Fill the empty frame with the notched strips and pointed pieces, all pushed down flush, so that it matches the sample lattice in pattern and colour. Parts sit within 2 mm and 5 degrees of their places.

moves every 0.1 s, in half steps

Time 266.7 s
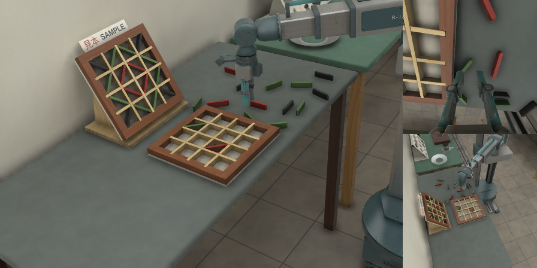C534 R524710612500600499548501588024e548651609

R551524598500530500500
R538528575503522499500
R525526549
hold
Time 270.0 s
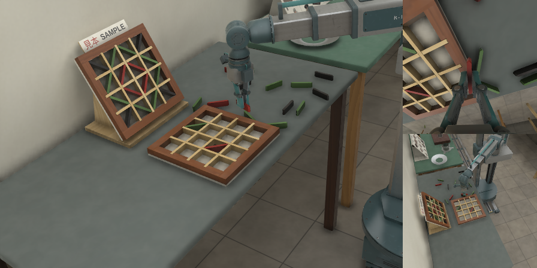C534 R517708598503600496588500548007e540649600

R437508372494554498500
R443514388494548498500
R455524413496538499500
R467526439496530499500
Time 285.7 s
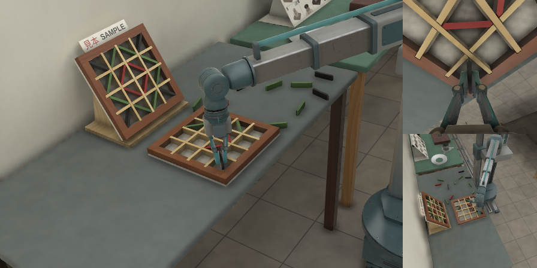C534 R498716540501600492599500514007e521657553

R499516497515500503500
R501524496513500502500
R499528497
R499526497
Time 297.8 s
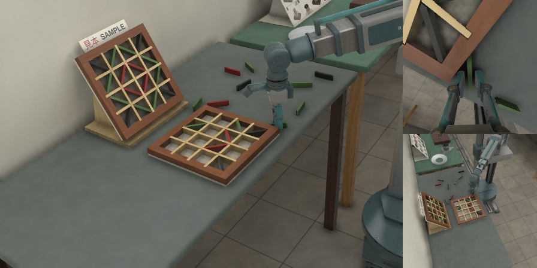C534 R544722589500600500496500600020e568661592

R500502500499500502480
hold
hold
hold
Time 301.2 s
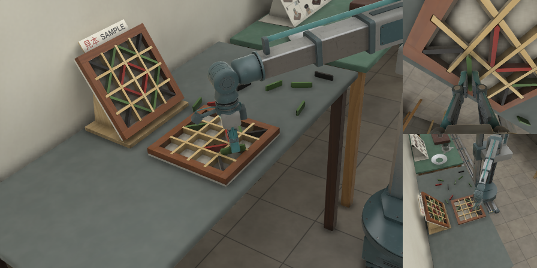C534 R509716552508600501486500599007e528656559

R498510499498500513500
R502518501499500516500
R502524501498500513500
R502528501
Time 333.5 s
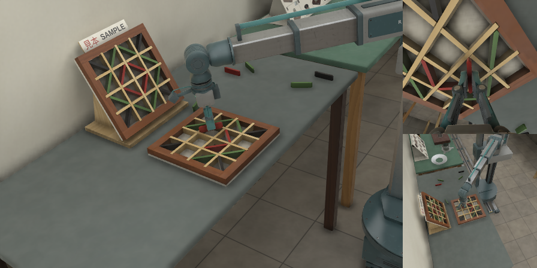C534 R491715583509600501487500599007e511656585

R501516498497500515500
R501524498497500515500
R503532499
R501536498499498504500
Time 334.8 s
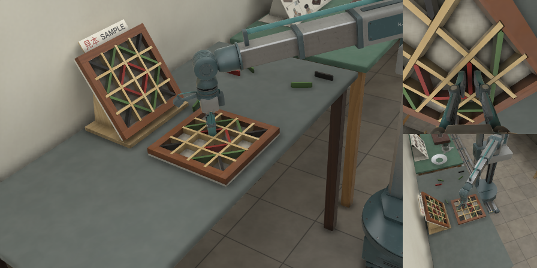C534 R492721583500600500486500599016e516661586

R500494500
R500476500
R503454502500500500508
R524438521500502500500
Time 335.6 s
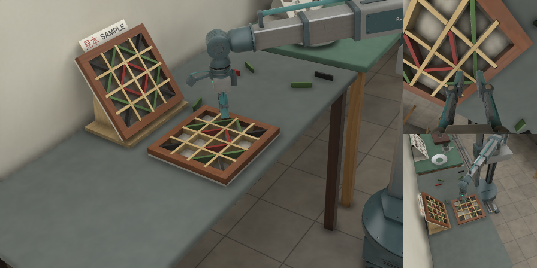C534 R505710595501600500490500600024e527651594

R634494609501512496500
R637494611501514496500
R637494611502514494500
R634494609500516493500
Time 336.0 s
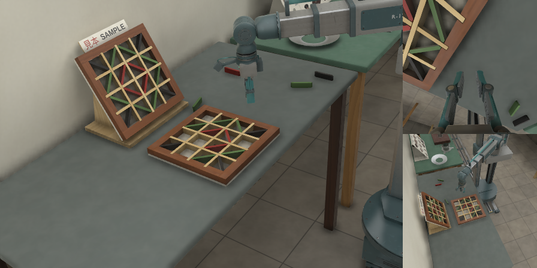C534 R527708613504600500498500600024e548650609

R631496607500516493500
R628498607500516493500
R628502610502514494500
R630504614502514494500
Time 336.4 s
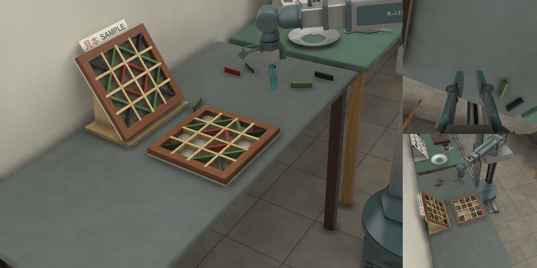C534 R548708630507600499507501600024e566649624

R630506614502512494500
R619510606501512496500
R601516596501510496500
R577524575
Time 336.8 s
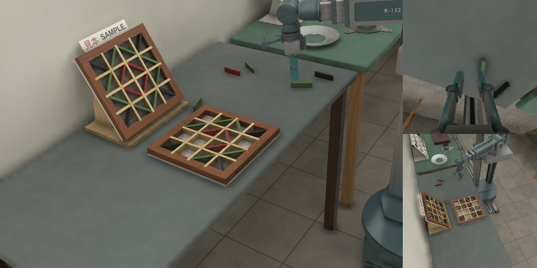C534 R567710647509600498513501599024e584650638

R553530553
R530524530
hold
R504506505501500498500
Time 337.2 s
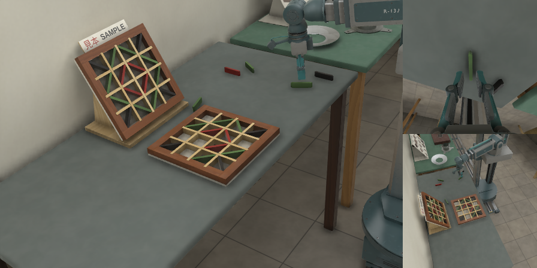C534 R572714652510600498514500599024e590653643

hold
R500500500
hold
R500510500500502500500
R502528501
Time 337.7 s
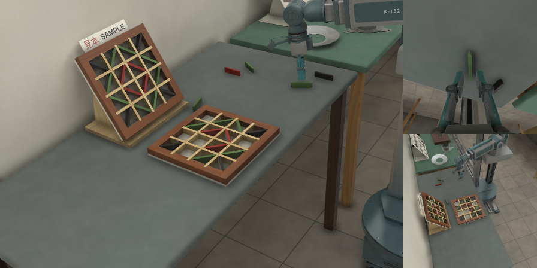C534 R573714652510599499514500599024e589654643

R502544501
R502548501500502500500
R500540500
R500524500
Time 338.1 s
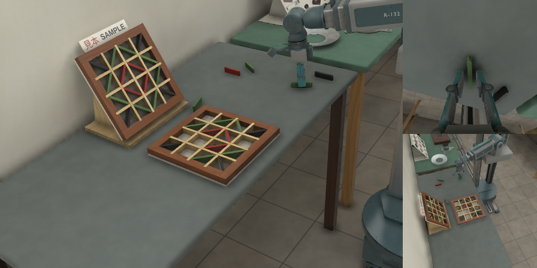C534 R573722653510599498515500599024e589659643

hold
hold
R500500500500500500476
hold
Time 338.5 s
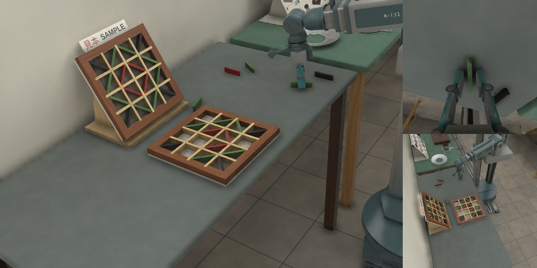C534 R573722653510599498515500599023e589660643

hold
hold
hold
hold
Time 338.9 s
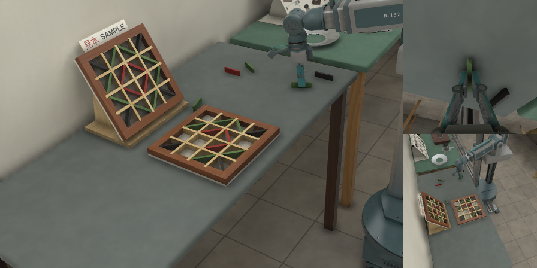C534 R573722652510599498515500599007e589660643

hold
hold
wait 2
R500476500
R496452495500502500500
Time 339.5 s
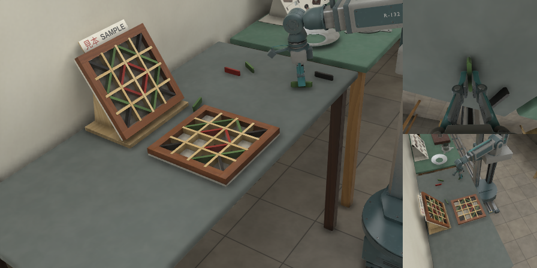C534 R573721653510599498515500599007e589660643

R484426474500508500500
R465420445500518500500
R442440412499530497500
R422466384499542497500
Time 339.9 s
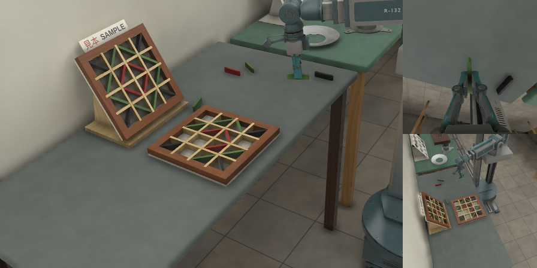C534 R567709644511599498526500597007e586651638

R411490368498552496500
R409500360498560496500
R409500357495564497500
R407498353495568497500
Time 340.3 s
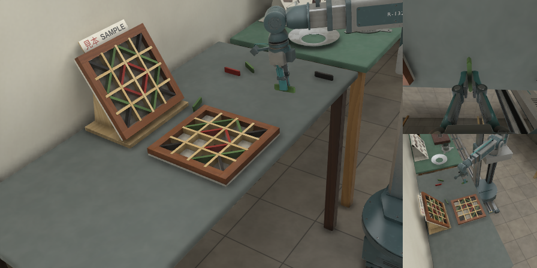C534 R552709622511599494555499583007e572650623

R406498351495570497500
R407500349495572497500
R410500348494572498500
R413500348496570499500
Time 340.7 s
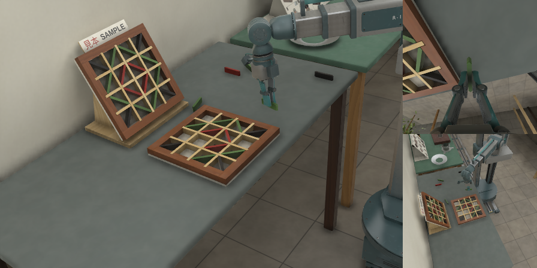C534 R537708598509599487583499555007e558650607

R413500348496566499500
R412502352496560499500
R418508366496552499500
R428518383494542501500
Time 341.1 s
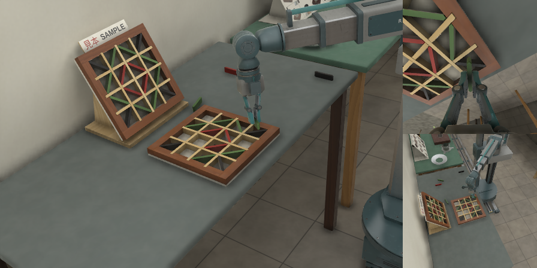C534 R524709575505599484597499526007e547650589

R446528409494532501500
R462534435497522501500
R480528462
hold
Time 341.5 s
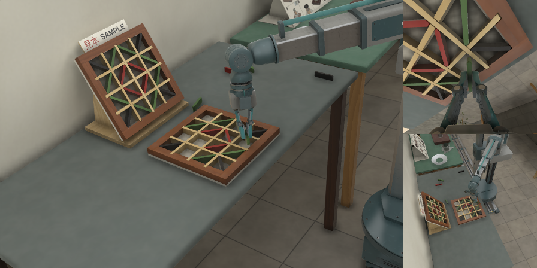C534 R518714564503598482599499514007e541654580

hold
hold
hold
R495496504
R493496507
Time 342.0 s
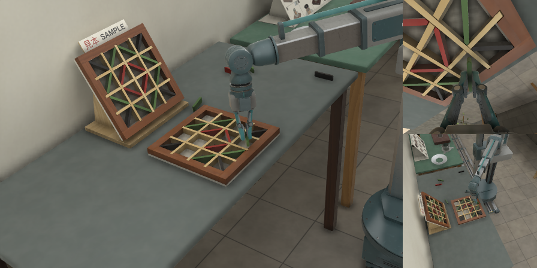C534 R517714564503598482599500514007e540655579

R493502507
R494512505
R497516505
R495514507
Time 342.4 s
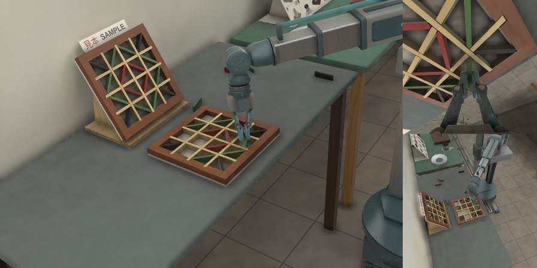C534 R517715565503598482599499514007e539656580

R497510505506500502500
R498510503512500503500
R497516501517500504500
R497524501
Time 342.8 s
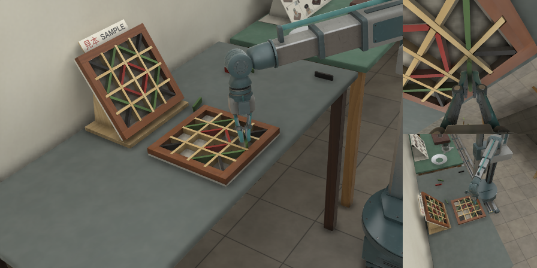C534 R517717565502599487599500513007e540657578

R498528499508500503500
R498530499
hold
hold
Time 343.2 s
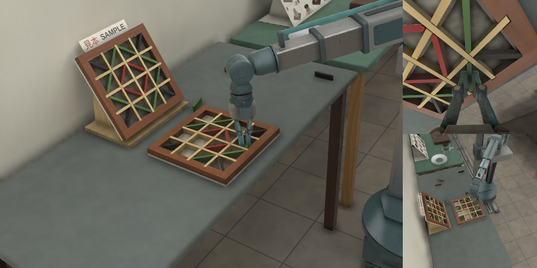C534 R517720565501599489599500513007e540660576

hold
R499506502500500500515
R499506502500500500509
hold
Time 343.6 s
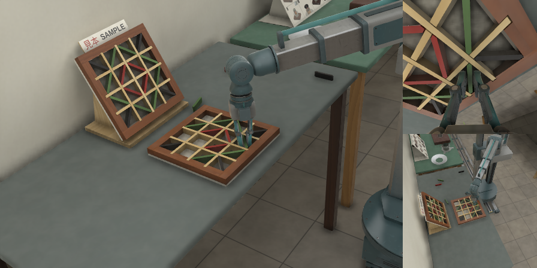C534 R517721565501599489599500513019e540661576

hold
R500496500
R500476500
R505454503500498500508
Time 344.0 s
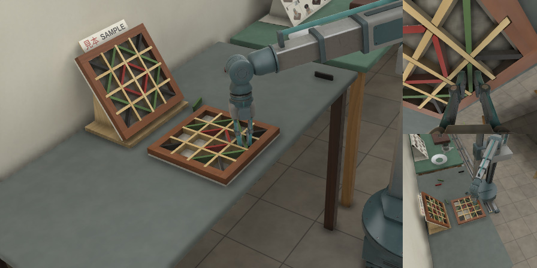C534 R517720565501599489599500513016e540660576

R519438522500496500500
R538438548501492498500
R560454582499486497500
R578472605498482496500
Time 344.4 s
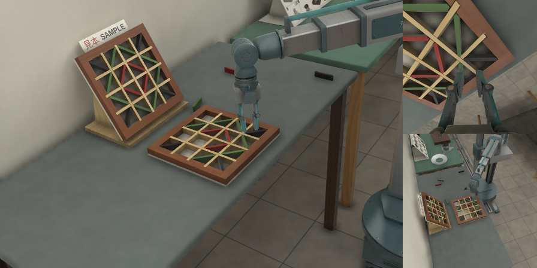C534 R523710573502599490598500518024e545652581

R592490621498478496500
R596500624498474496500
R600504627499470494500
R601502628497468493500
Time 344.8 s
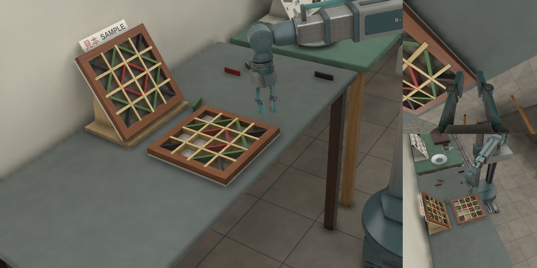C534 R538710594506599488595498532024e558651599

R602500631497468493500
R600498630497468493500
R597496630500466493500
R595496631500466493500
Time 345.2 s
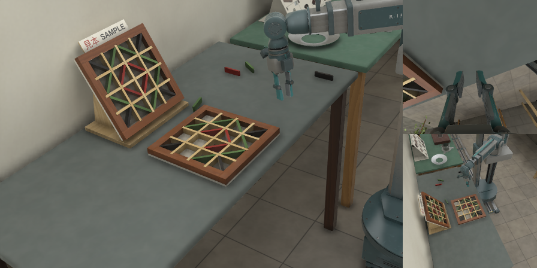C534 R555709615512599488587496549024e571651616

R596498632500466493500
R597502630500468493500
R597504627502468494500
R596504629502468494500
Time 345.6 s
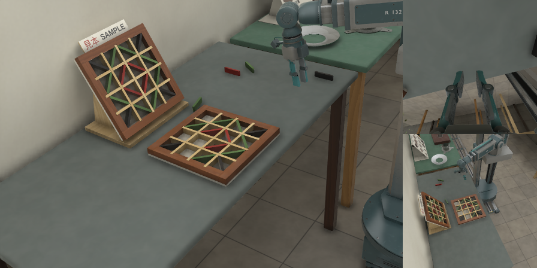C534 R570710635517598490576494564024e583651632

R596504629502470494500
R596506632502474494500
R592510621502478494500
R583516608503482495500
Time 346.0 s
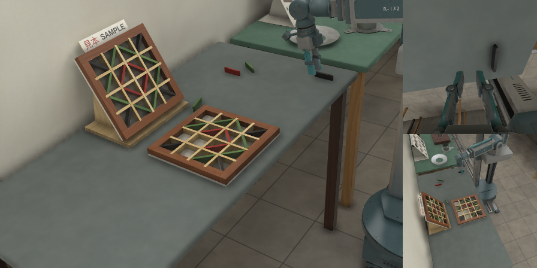C534 R586711656520598493566492575024e595652647

R564522583503486495500
R546526561502490497500
R527520535
hold
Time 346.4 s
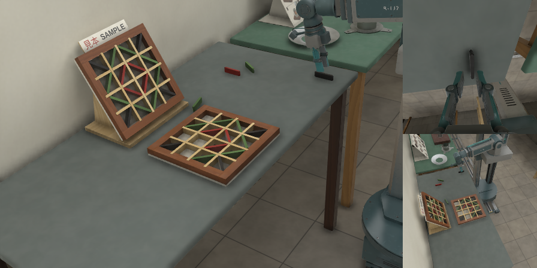C534 R593714665522597494562490578024e601654655

hold
hold
hold
R502518504
R504536508
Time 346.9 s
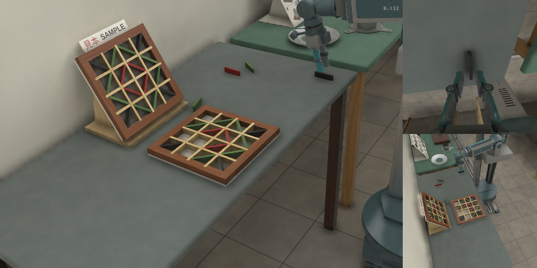C534 R594715666522597495562490578024e602655655

R504546508
R499544504
R499530502
hold
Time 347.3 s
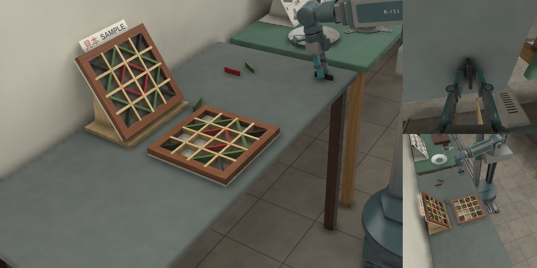C534 R594722667523597495562490578024e601661656

hold
R500500500500498500476
hold
hold
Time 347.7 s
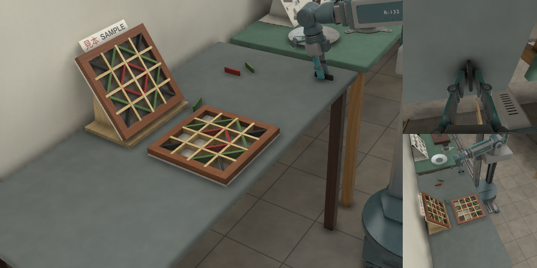C534 R594722667522597495561490578015e601661656

hold
hold
hold
hold
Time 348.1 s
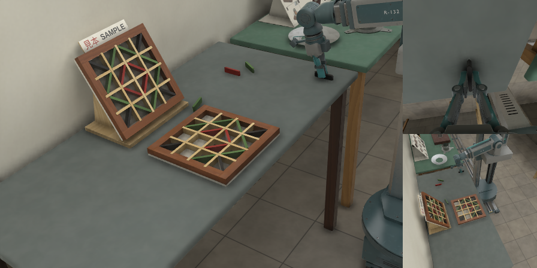C534 R594722667523597495561490579007e601661656

hold
R503476499
R499452497500502500500
R477426484500506500500
